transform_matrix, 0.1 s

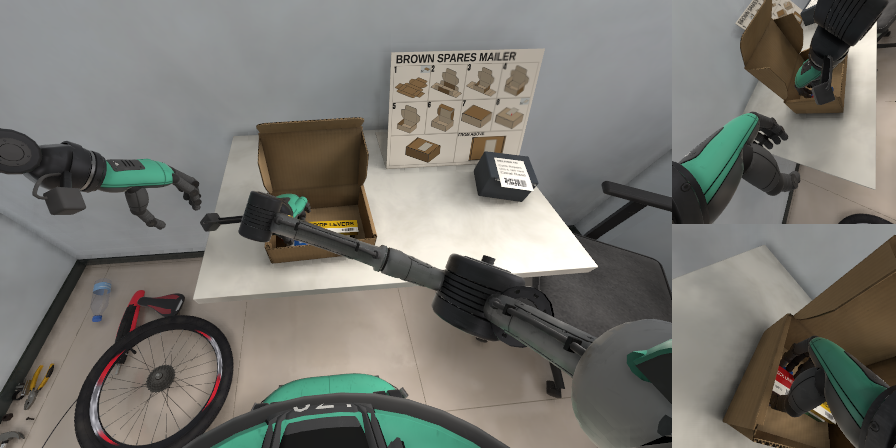R 482 65 33, 2 -14 -99, 100 -6 3, 42, tips 15 17 125, 21 74 126, 4 75 126, -12 65 120, -28 91 109. L 453 266 150, 0 0 -100, -67 74 0, 53, tips 15 -13 124, 21 -81 125, 4 -83 126, -13 -81 122, -27 -83 110. Base. Head -5 48. Camera 119 -7 534, 59 -6 -80, -9 -100 1
right matrix: 0.067 0.997 0.025 0.482 0.988 -0.063 -0.143 0.065 -0.141 0.034 -0.989 0.033; gripper: 0.042; thumb: 0.015 0.017 0.125; index: 0.021 0.074 0.126; middle: 0.004 0.075 0.126; ring: -0.012 0.065 0.120; little: -0.028 0.091 0.109
left matrix: -0.743 -0.669 -0.002 0.453 -0.669 0.743 0.001 0.266 0.001 0.002 -1.000 0.150; gripper: 0.053; thumb: 0.015 -0.013 0.124; index: 0.021 -0.081 0.125; middle: 0.004 -0.083 0.126; ring: -0.013 -0.081 0.122; little: -0.027 -0.083 0.110
base: 0.000 0.000 0.000
head: -0.087 0.836

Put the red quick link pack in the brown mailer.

right matrix: 0.067 0.998 0.020 0.482 0.988 -0.063 -0.140 0.064 -0.139 0.029 -0.990 0.031; gripper: 0.058; thumb: 0.015 0.008 0.125; index: 0.021 0.084 0.126; middle: 0.004 0.084 0.126; ring: -0.012 0.083 0.121; little: -0.028 0.098 0.106
left gripper: 0.047; thumb: 0.015 -0.018 0.124; index: 0.021 -0.077 0.125; middle: 0.004 -0.079 0.125; ring: -0.013 -0.080 0.122; little: -0.027 -0.083 0.109
